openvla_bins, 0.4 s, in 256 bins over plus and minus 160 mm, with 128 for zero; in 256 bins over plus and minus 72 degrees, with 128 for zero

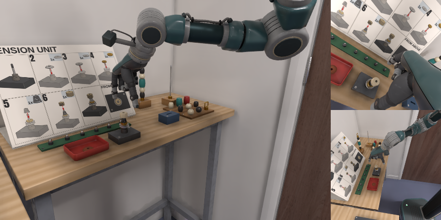R -119 -32 655, -3 95 31, -66 -25 71, 67, tips 15 -9 124, 15 102 124, 6 43 74, -10 40 66, -22 40 59. Base. Camera 1154, 2 -95 -31

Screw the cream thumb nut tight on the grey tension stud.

149 100 108 128 128 128 190 128 128 128 128 128 128 128 128 128 128 128 128 128 128 128 128 128 128
